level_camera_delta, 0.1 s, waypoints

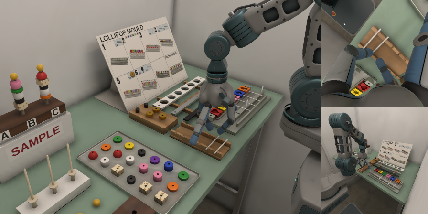R 195 510 726, 10 99 -8, -76 13 64, 16, tips 0 -17 157, 124 0 138, 0 17 158, -124 0 138. Base. Camera 1434, 2 52 85, 100 -4 0

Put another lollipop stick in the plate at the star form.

R498505495500503500499t500499500i499500501m500500500r501500501 B500500500
